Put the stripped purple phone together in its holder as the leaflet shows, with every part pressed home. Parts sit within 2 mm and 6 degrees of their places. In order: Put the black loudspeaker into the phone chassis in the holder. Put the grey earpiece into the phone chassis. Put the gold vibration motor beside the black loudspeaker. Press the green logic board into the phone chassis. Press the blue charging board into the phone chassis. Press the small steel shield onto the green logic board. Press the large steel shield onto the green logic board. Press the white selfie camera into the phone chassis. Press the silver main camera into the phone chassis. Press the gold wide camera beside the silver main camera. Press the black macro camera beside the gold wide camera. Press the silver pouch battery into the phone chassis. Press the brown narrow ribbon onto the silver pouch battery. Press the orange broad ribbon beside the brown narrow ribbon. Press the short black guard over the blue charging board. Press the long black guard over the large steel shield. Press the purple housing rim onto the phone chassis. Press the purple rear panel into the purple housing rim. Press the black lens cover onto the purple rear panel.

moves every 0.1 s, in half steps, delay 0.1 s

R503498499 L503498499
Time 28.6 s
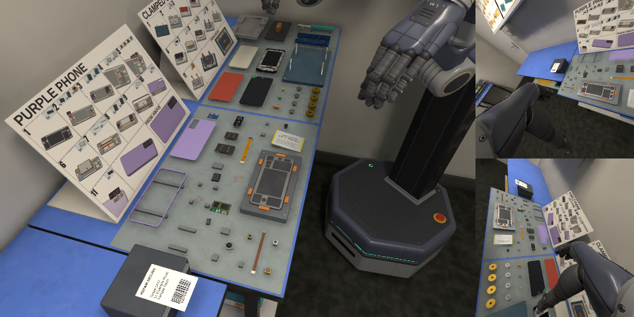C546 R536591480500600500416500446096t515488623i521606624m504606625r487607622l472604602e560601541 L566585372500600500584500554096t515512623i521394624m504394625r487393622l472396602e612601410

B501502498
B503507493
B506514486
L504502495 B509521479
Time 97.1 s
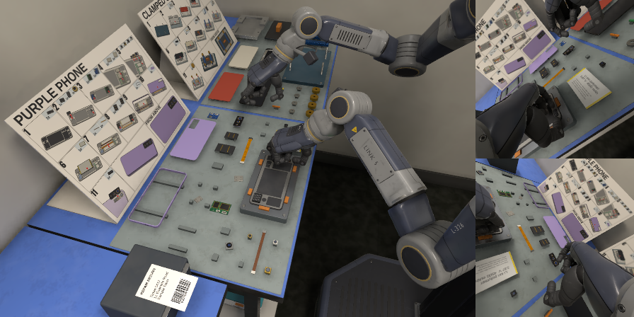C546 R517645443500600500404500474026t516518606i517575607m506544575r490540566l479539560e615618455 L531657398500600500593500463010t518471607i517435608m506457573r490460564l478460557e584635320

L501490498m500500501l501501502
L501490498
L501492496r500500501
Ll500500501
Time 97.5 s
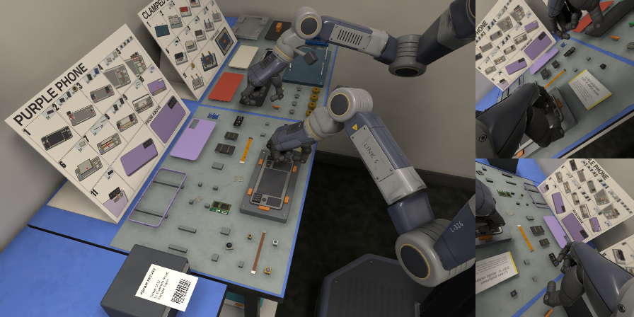C546 R517645443500600500404500474026t516518606i517575607m506544575r490540566l479539560e615618455 L531655398500600500593500463010t518471607i517435608m506457574r490460566l479461559e583635321

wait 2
Lt500499500i500501500
L501502498t500496499i500503499m500500498r500500498l500500498
L501502496t500495500i501505500m500500501r501500500l501500500
L501502496m500500501r500500501
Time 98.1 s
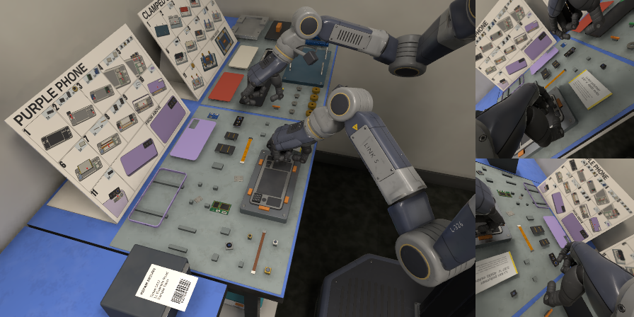C546 R517645443500600500404500474026t516518606i517575607m506544575r490540566l479539560e615618455 L531655398500600500593500463009t518470606i518436608m506457574r490460566l479461559e583635321

L503502497i501504500r500500501l500500501
Lt500499500i500505500
L501500498t500499500i500505500
Lt500498500i500505501
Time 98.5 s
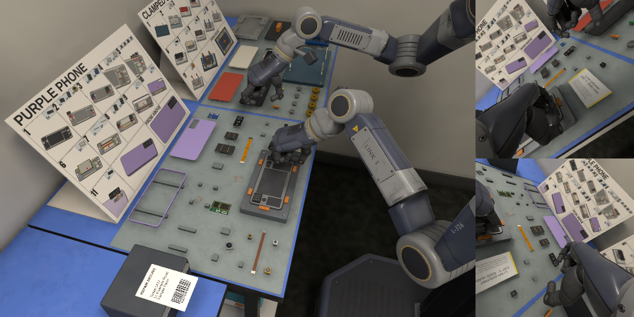C546 R517645443500600500404500474026t516518606i517575607m506544575r490540566l479539560e615618455 L531656398500600500593500463002t518466607i519441608m506457574r490460566l479461560e584635321

Lt500497500i501505500
Lt500497500i501505500
Lt500497499
Lt500497500
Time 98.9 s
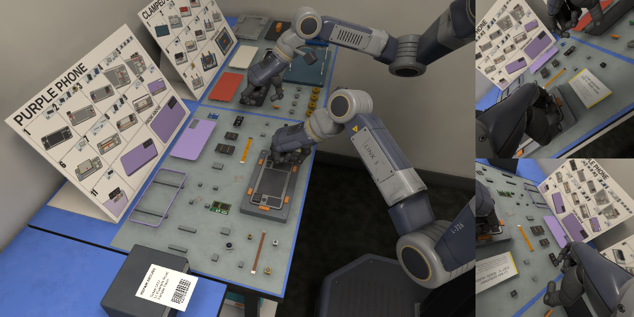C546 R517645443500600500404500474026t516518606i517575607m506544575r490540566l479539560e615618455 L531656398500600500593500463000t518463607i519447608m506457574r490460566l479461560e584635321

Lt500496500
L503504499t500496500
L503508499t500500499i500501499
L501510498t500497498i500504498m500500498r500500498l500500499
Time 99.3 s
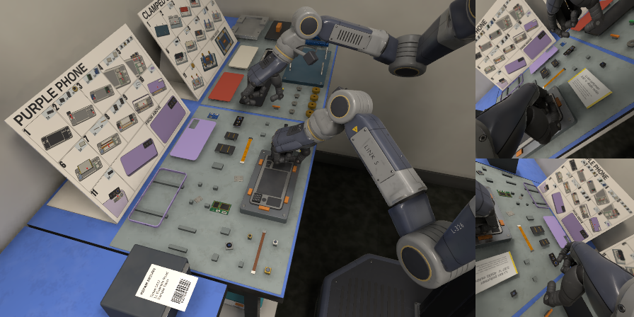C546 R517645443500600500404500474026t516518606i517575607m506544575r490540566l479539560e615618455 L531657398500600500593500463000t517460607i519448608m506457575r490460566l479461560e584635320

L501512496t501496497i501505497m500500497r500500497l501500497
L502512494m500500497r500500497
L504512495m500500497r500500497l501499497
Li500503499m500500497r500500497l500500497
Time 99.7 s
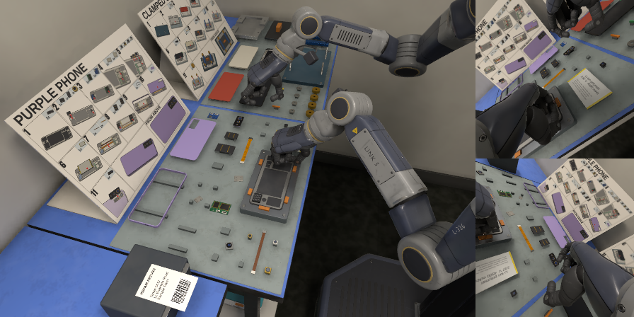C546 R517645443500600500404500474026t516518606i517575607m506544575r490540566l479539560e615618455 L530657398499600501593501463000t518460605i520450606m506457572r490460563l479461557e584635320

L503512497m500500497r500500497
Lm500500497r500500497l500500498
Lm500500497l500499498
L502512494m500500497r500499498
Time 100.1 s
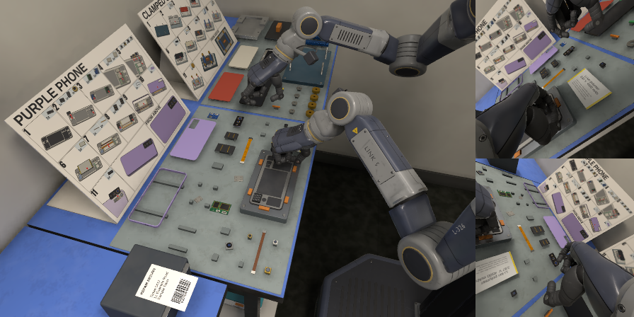C546 R518645443500600500404500474026t516518606i517575607m506544575r490540566l479539560e615618455 L531657398499600501593501463000t517460605i520450606m507457568r490460560l479461554e584635320

Ll500499499
Lm500499498r500499499l500499499
Lr500499499
L502510494
L501498492r499499499
L500484487498504499500
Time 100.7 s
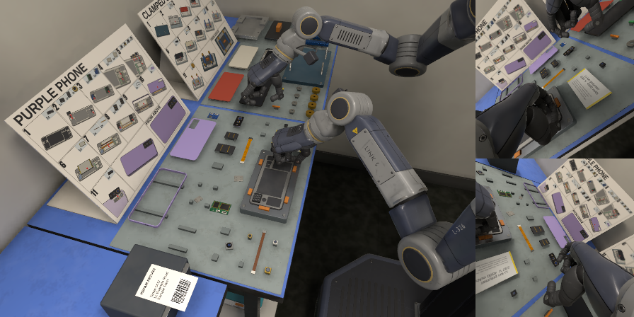C546 R517645443500600500404500474026t516518606i517575607m506544575r490540566l479539560e615618455 L531657398499600501593501463000t517460605i520450606m507456564r490459558l478459552e584635320

L497474484500508500500
L495474483500508500500r500499500
L492484482500510500500
L491492479500514500500
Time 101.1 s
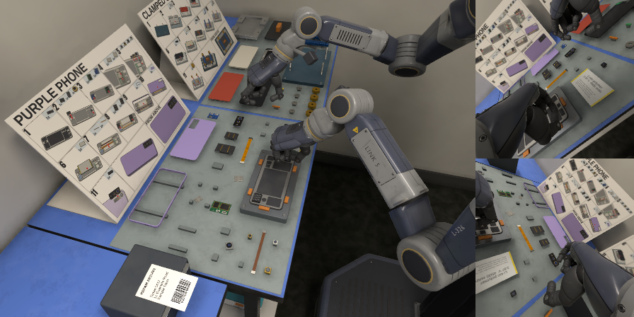C546 R517645443500600500404500474026t516518606i517575607m506544575r490540566l479539560e615618455 L530653395500600500591500459000t518460606i519449607m507456564r490458557l478459552e584636319

L489494477500520500500
L487494476500522500500
L489494472500526500500t500498499i500501499m500500502r500501502l501500502
L490494471500530500500t500501500i499497500m500500504l501502503
